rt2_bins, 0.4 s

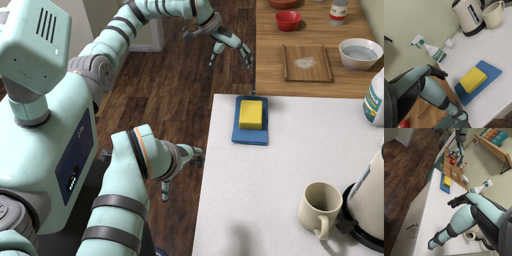R 363 -61 188, 0 0 -100, 47 88 0, 81, tips 12 -11 103, 18 87 105, 3 90 105. L 433 350 172, 0 0 -100, -100 3 0, 81, tips 12 11 103, 18 -89 104, 4 -90 105. Camera 472 -460 737, -14 70 -71, 99 13 -6

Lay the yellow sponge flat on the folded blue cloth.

0 127 128 128 128 128 128 0 128 128 128 128 128 128 128 128 128 126 128 128 128 128 128 0 128 128 128 128 128 128 128 128 128
